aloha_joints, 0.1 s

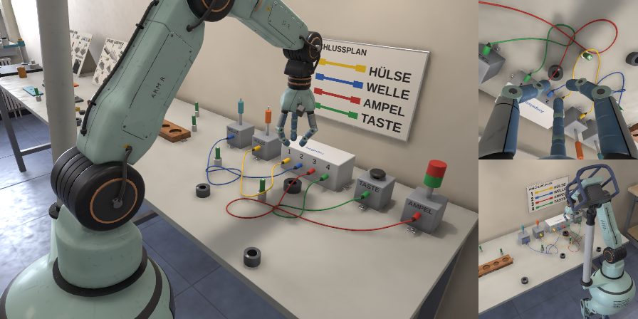R joints -20 24 88 -3 62 -100, 493 175 186, 0 0 -100, -51 86 0, 30, tips 0 -23 146, 20 11 147, -20 12 146. Torso joints 280. Base. Camera -18 -551 574, 38 80 -46, 91 -42 0
[-0.344, 0.411, 1.531, -0.051, 1.076, -1.737, 0.21, 0.000, -0.023, 0.146, 0.020, 0.011, 0.147, -0.020, 0.012, 0.146, 0.280, 0.000, 0.000, 0.000]

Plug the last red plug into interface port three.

done
